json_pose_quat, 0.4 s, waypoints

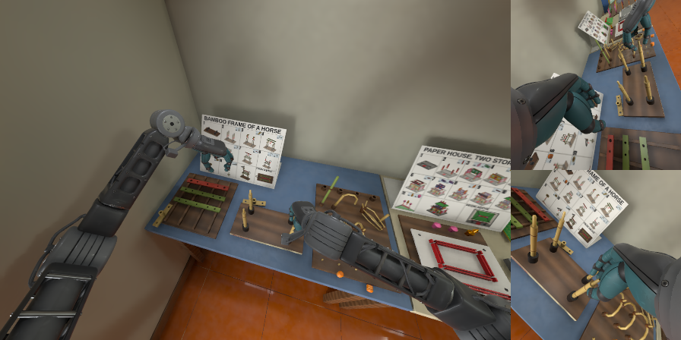R 475 -103 172, -1 0 -100, 100 8 -1, 26, tips 15 26 124, 24 68 126, 6 67 126, -10 40 66. L 624 175 255, -1 0 -100, -33 94 0, 36, tips 15 -21 124, 24 -72 125, 6 -72 125, -10 -40 66. Base. Camera 237 7 717, 64 6 -76, 9 -100 0
{"right": {"position": [0.475, -0.103, 0.172], "rotation": [0.003, -0.677, -0.736, 0.001], "gripper": 0.026, "thumb": [0.015, 0.026, 0.124], "index": [0.024, 0.068, 0.126], "middle": [0.006, 0.067, 0.126], "ring": [-0.010, 0.040, 0.066]}, "left": {"position": [0.624, 0.175, 0.255], "rotation": [0.003, 0.169, -0.986, -0.001], "gripper": 0.036, "thumb": [0.015, -0.021, 0.124], "index": [0.024, -0.072, 0.125], "middle": [0.006, -0.072, 0.125], "ring": [-0.010, -0.040, 0.066]}, "base": [0.000, 0.000, 0.000]}

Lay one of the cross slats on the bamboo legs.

{"right": {"position": [0.493, -0.146, 0.240], "rotation": [0.002, -0.539, -0.843, 0.000], "gripper": 0.036, "thumb": [0.015, 0.021, 0.124], "index": [0.024, 0.073, 0.126], "middle": [0.006, 0.072, 0.126]}, "left": {"position": [0.636, 0.100, 0.153], "rotation": [-0.002, 0.136, -0.991, -0.001], "thumb": [0.015, -0.022, 0.124]}}
